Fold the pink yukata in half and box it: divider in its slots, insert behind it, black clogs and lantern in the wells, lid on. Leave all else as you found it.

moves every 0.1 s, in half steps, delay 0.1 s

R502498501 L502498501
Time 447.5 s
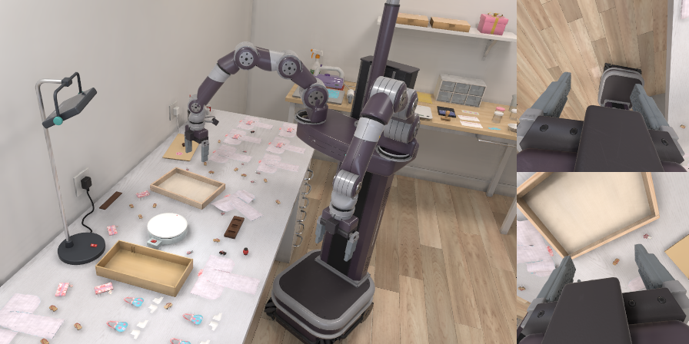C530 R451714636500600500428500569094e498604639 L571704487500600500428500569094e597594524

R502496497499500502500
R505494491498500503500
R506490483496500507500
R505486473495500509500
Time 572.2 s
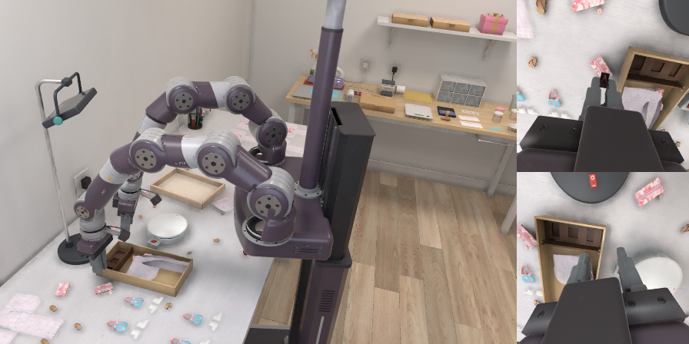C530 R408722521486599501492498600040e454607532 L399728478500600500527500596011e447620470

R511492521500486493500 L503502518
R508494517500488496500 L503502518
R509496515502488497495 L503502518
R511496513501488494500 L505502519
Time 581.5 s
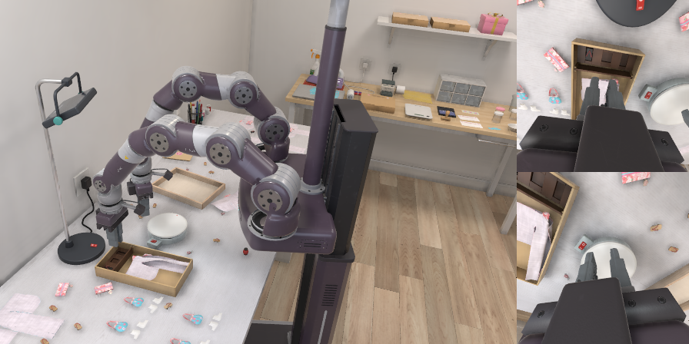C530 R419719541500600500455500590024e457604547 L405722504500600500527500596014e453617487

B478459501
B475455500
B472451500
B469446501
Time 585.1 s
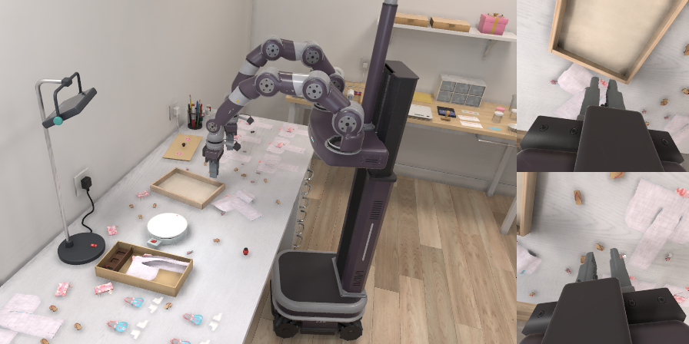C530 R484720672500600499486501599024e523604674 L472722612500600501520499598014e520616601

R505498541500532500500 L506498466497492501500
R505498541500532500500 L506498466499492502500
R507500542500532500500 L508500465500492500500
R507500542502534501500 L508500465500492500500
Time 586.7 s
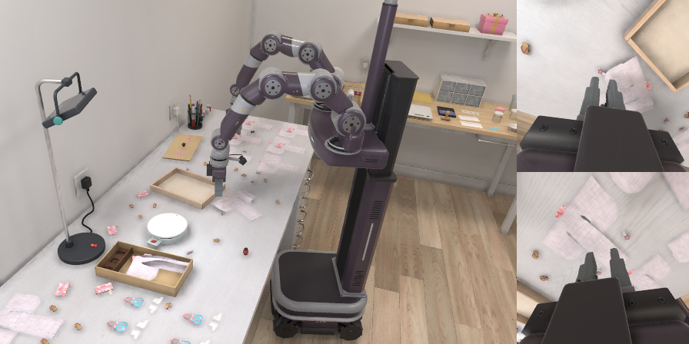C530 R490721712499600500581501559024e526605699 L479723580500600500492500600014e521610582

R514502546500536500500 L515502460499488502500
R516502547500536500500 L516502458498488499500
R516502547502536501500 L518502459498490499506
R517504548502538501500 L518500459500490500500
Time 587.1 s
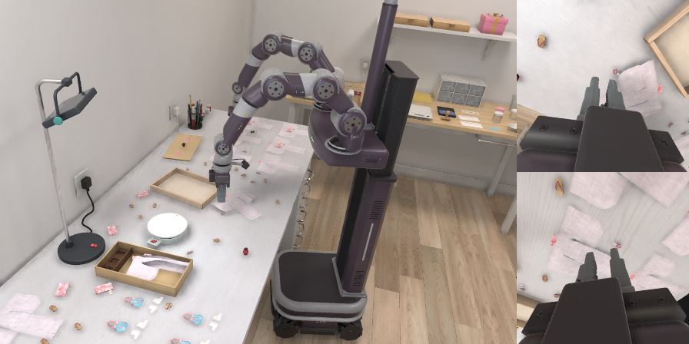C530 R492722722500600499594500535024e527606705 L482724571500600500483500599014e522610577

R517504548500536500500 L520500460500488500500
R517502548500536500500 L521500459500488500500
R516502550500538500500 L523502458500488500500
R516504550502538501500 L523502458500488500500
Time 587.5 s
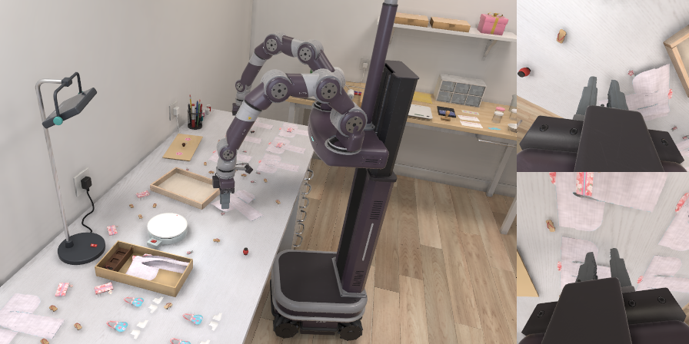C530 R496723732500600499600500508024e529608712 L486724563500600500475500597020e524609571

R519504549503536499500 L524502456498488499506
R520506548501536498500 L524504456498488499500
R519506549500536500500 L524504456500486500503
R519506549502536501500 L526504457499488502500
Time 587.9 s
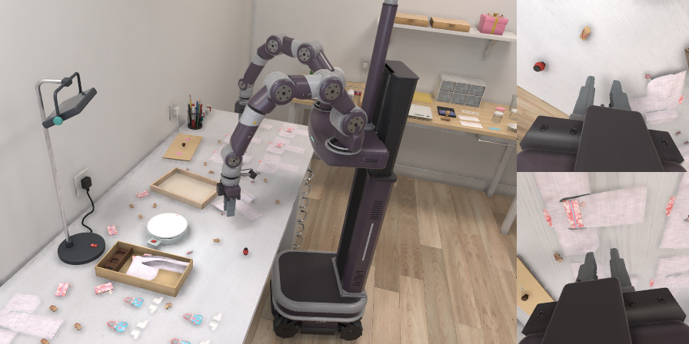C530 R499725743500600499598500480024e532611719 L491726554500600500466500594029e526609565

R517506548502536501500 L525502459499488502500
R518506546500534500500 L525502459500488500500
R518506544500534500500 L524504461498488499504
R517508541502534501500 L523506462498490499500
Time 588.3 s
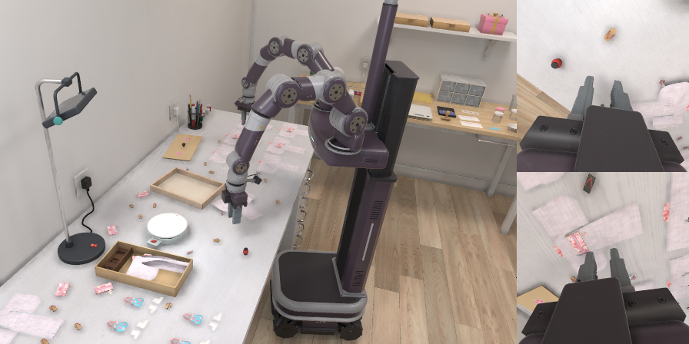C530 R502726752500600499591500458024e535614725 L496726546500600500459499591029e528608559

R514506542503532499500 L524504465500490500500
R516506538501530498500 L523504467500490500500
R516506535500528500500 L520506468500490500500
R514510534502528501500 L519508469500492500500
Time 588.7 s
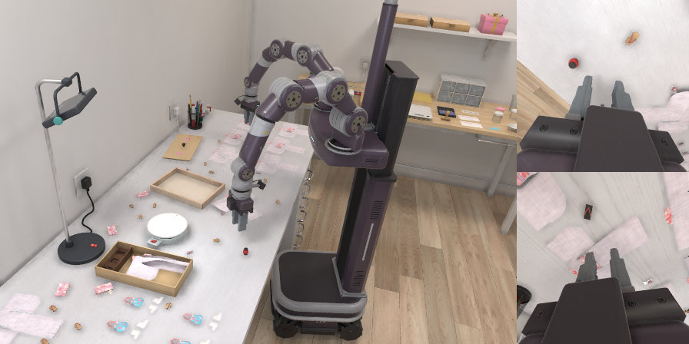C530 R506729762500600499576499435024e537618730 L501728538500600500451500587033e530609553

R516512535502530501500 L519508469500492500500
R516514535502532501500 L520510468498490499500
R517516534502532501500 L520510470498490499500
R514516530500528500500 L519510472500492500500
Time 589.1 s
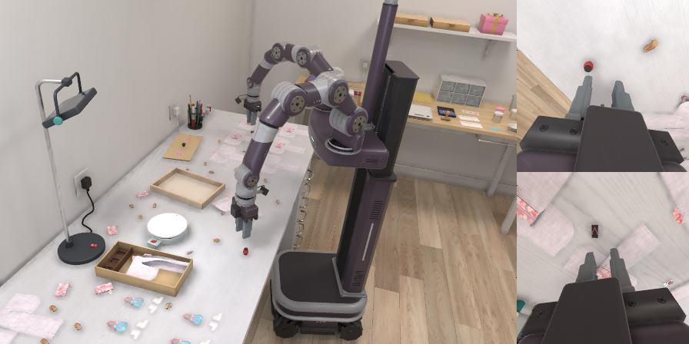C530 R509732770500600500559500419024e540622734 L504730531500600500445500584033e532611549

R514514527500524500500 L516510474500494500500
R510510518502518501500 L511508481500496500500
R507506511502512501500 L510506487500496500500
R506502506
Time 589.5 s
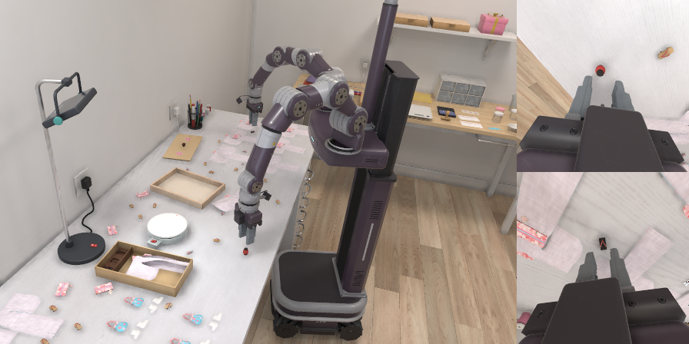C530 R511735775500600500545500411024e542627738 L507732526500600500441500581033e534613545

hold
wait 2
L501500498
R501498498
R500498496
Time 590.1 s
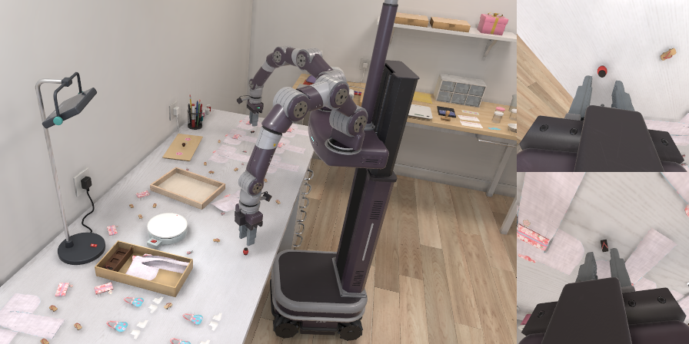C530 R512735776500600500544500410024e542628738 L508733526500600500441500581033e534613544

hold
hold
hold
R502502501 L501502498
R503508499500502500500 L501508498
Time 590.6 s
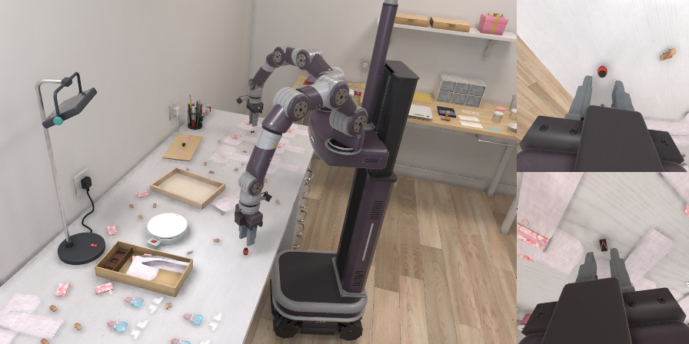C530 R511735775500600500544500410024e542627738 L508733526500600500441500581033e534614544

R501516498 L501516498
R501522498500502500500 L502522497
R501522498 L502522497
R504520498500502500500 L501522498
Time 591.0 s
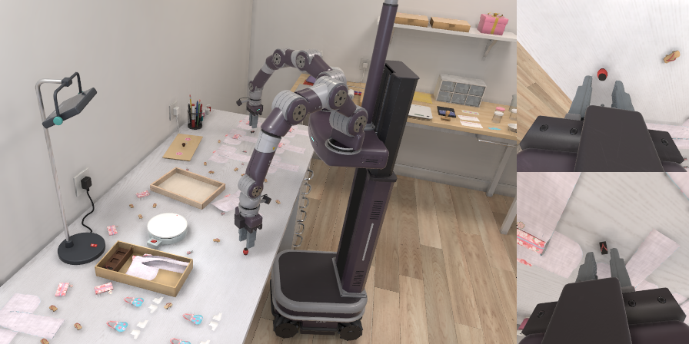C530 R511739775500600500543500410024e541631738 L508736526500600500441500581033e533617543

R504516498 L501520498
R503514499 L501518498
R500512500 L501518498
R501514498 L501518498
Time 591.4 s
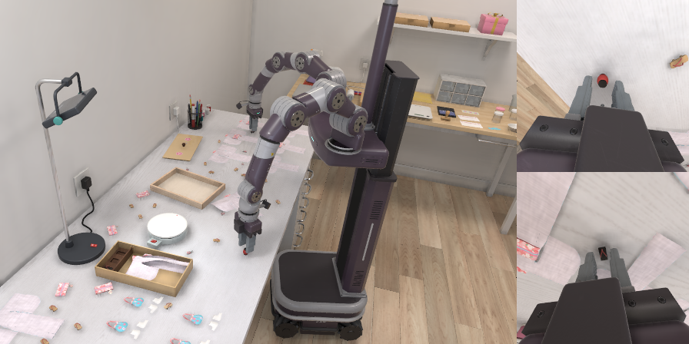C530 R512743775500600500542500409024e541634738 L508741525501600500441500581033e532621543

R501512498 L502516501
R503510499 L502512501
R502506501 L501510498
R502504501 L501506498
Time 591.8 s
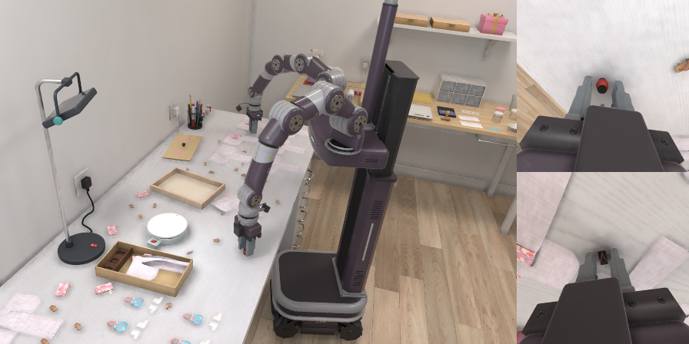C530 R512746775500600500542500409024e541637739 L507744525500600500441500581033e532624542

R501500498 L501502498
hold
hold
hold
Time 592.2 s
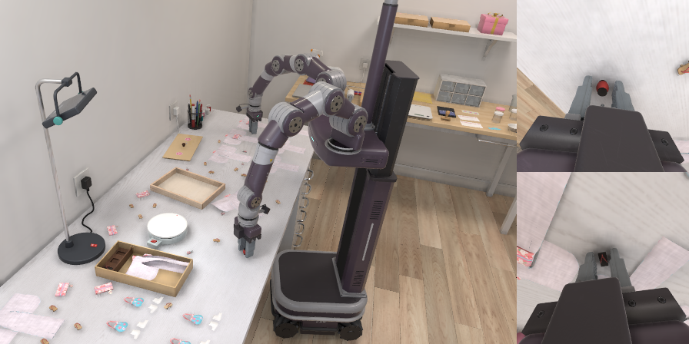C530 R512747775500600500542500409024e541638739 L507745525500600500441500581033e532625542

R503498499500500500489 L502498501500500500488
hold
hold
hold
R500498500502500501495 L501500498499500502494
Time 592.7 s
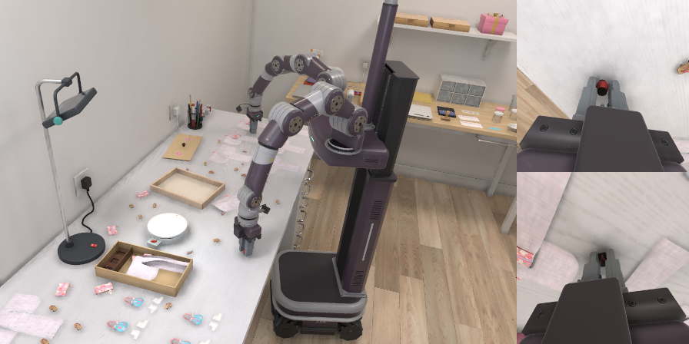C530 R512747775500600500542500409013e541638739 L507745525500600500441500581021e532625542

hold
R501498498500500500500 L503498499500500500500
hold
hold
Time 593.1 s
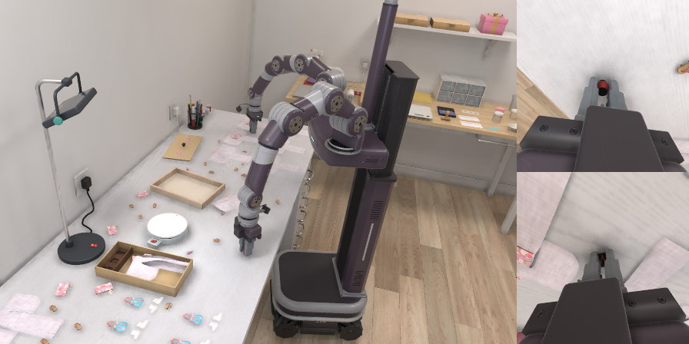C530 R512747775500600500542500409011e541638739 L507745525500600500441500581018e532625542

hold
R503492499 L501494498
R503486499 L501488498
R503478499 L501480498
R501474498 L502474501
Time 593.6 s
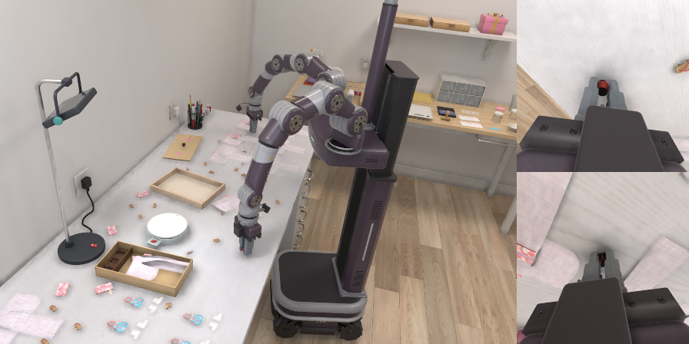C530 R512745775500600500542500409011e541637739 L507744525500600500441500581018e532624542

R500470500 L502472501
R501468498 L503470499
R499464495500494500500 L500468500
R496462488500488500500 L498468503
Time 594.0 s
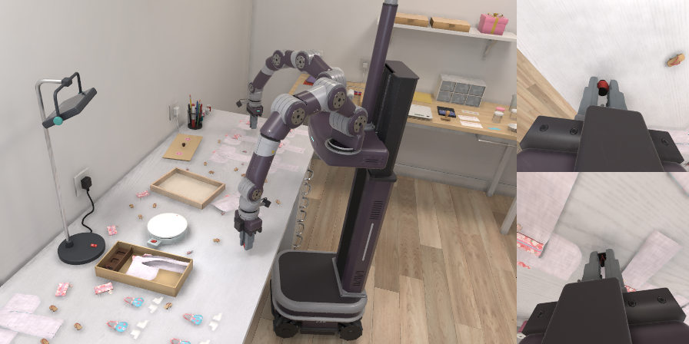C530 R512739775500600500543500410011e541631738 L507738525500600500441500581018e533619543

R490460482500480500500 L496466507500502500500
R487460476498474499500 L494466510500504500500
R484464469498470499500 L493468512500504500500
R482472468500468500500 L493476512501504498500
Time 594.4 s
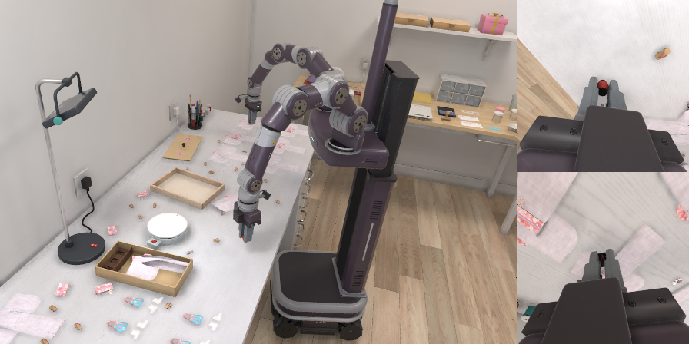C530 R509731771500600500557500418011e540623735 L506730527500600499442500582018e534612545

R481480465500470500500 L490482513503506499500
R482486461498470499500 L489486514502506501500
R479492457498470499500 L489488514500506500500
R478492451499470502500 L488488516500508500500
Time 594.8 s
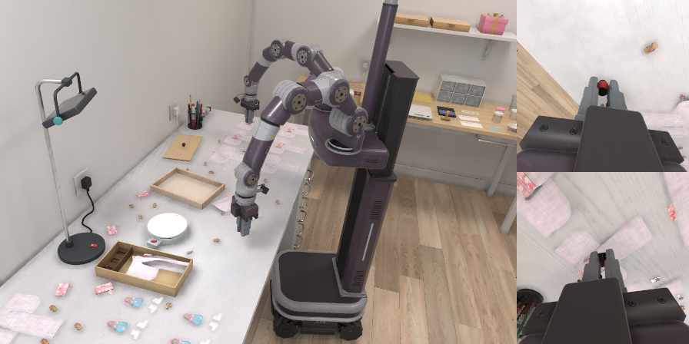C530 R505727763500600500574500433011e538618731 L504727530500600500446500584018e533609548

R477492446499470502500 L487488518500508500500
R474492442500468500500 L486488519500510500500
R474492439500468500500 L483490520502510501500
R471492436500466500500 L482492522502510501500
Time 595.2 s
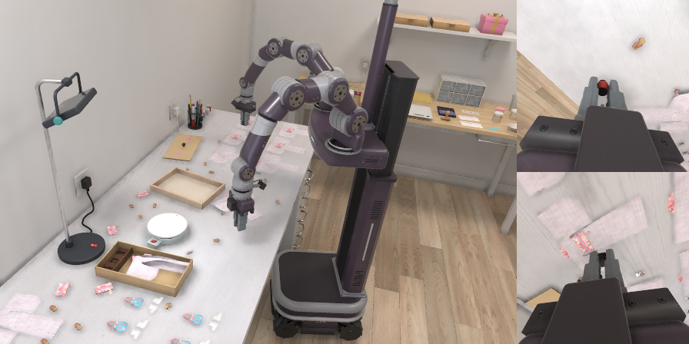C530 R499726751500600501588500452011e534615725 L500725534500600500452500587018e532608551

R472494434497466501500 L482494522500510500500
R475496430497466501500 L484494523500512500500
R475496430500466500500 L484494523500512500500
R475494430500466500500 L483494525502512501500
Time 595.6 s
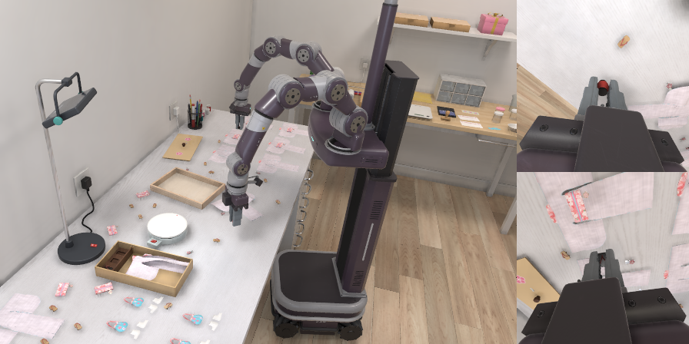C530 R493725737500600500597500476011e529612716 L496723539500600500459500591018e530607555

R477496430498466499500 L483494525502512501500
R477496430499466502500 L483494525500512500500
R479496431499468502500 L485496524500510500500
R481498432498468499500 L485496524500510500500
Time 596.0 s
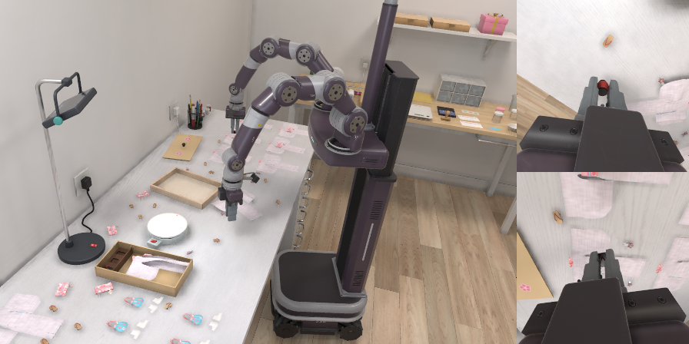C530 R487725722500600501600500501011e525611707 L492723544500600500467500594018e528607558

R484498434498468499500 L488496523500510500500
R486498435499468502500 L488498523502510501500
R488498436499468502500 L487498525502510501500
R487496433500466500500 L488496528500512500500
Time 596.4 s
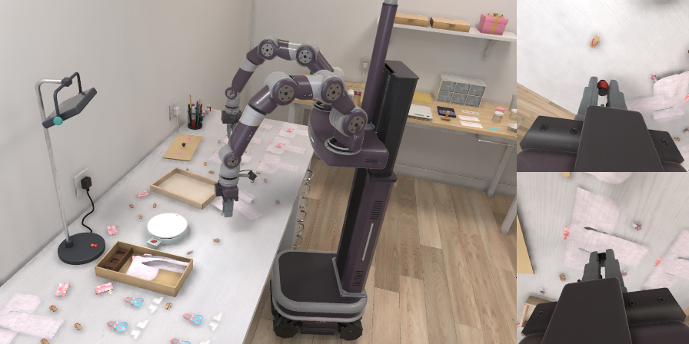C530 R484725708500600500597500525011e522610698 L489722549500600500474500597018e527607562

R488498432500466500500 L488496528499512502500
R491498431498466499500 L486498527499510502500
R493498430497466501500 L488498528500510500500
R492498429499466502500 L488498530502510501500
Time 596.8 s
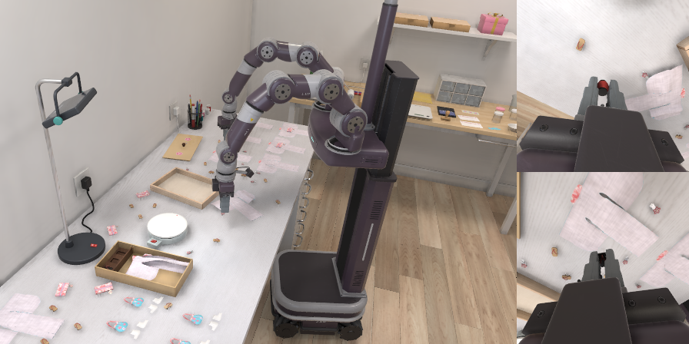C530 R481724693500600501587500549011e521610689 L486722555500600499482500598018e525608566

R493498430500468500500 L489498529502510501500
R495498431498468499500 L491498527500510500500
R495498431497468501500 L491496527500510500500
R494498433499470502500 L491496527500510500500
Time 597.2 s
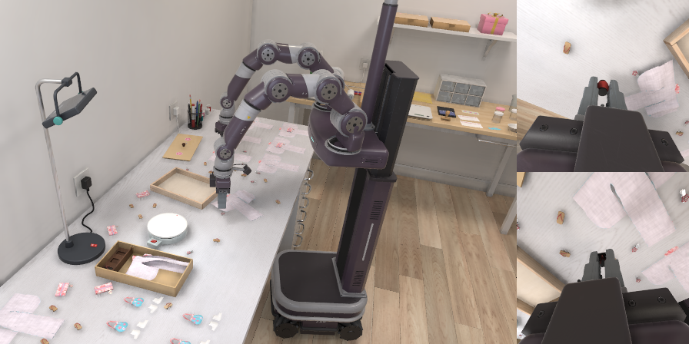C530 R479724678500600500573500568011e520610679 L483722561500600500490500599018e524608569

R496498434500470500500 L492496525500510500500
R496498434500470500500 L493498524500510500500
R498500438498474499500 L495498520502508501500
R497498440498474499500 L496498518502508501500
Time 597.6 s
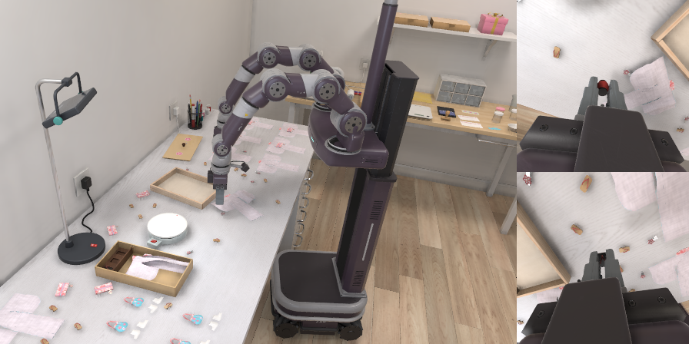C530 R478724665500600501558499581011e519611670 L481722566500600500496500600018e523609573

R501498437499474502500 L496498518500508500500
R501498433499474502500 L497498520500508500500
R503498434500476500500 L498498518500508500500
R504498437498476499500 L499498513500506500500
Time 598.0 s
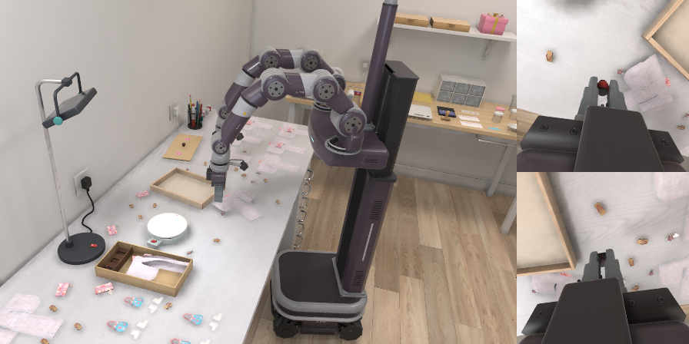C530 R478724650500600501539500592011e520612661 L480722570500600500503500600018e522609575

R505498449497480501500 L500498512500506500500
R505498465499488502500 L501498510
R502498485
R502498497500498500500
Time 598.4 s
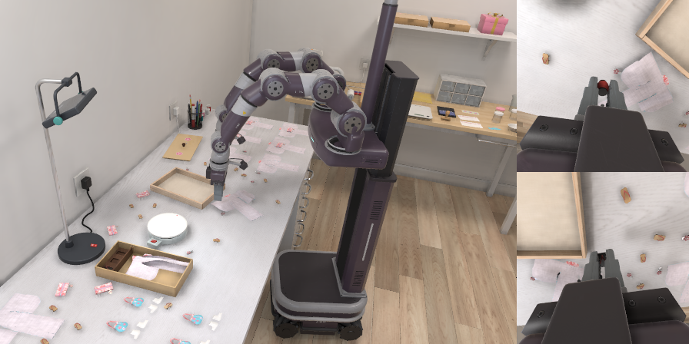C530 R478724640499600500528500596011e521614655 L479722573500600500506500600018e522609577

hold
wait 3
R502500504
hold
R502498504
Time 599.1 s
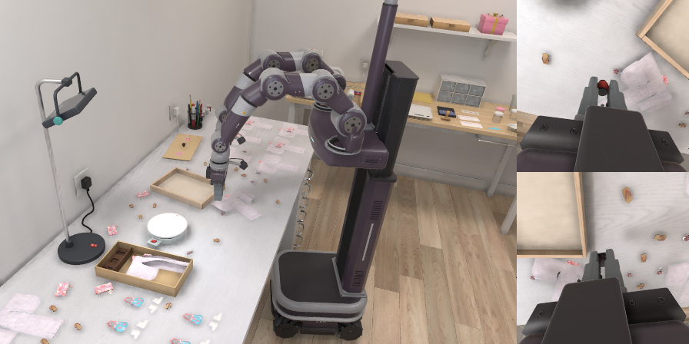C530 R478724640500600500527500596011e521614654 L479722572500600500506500600018e522609577

hold
hold
hold
B502503500
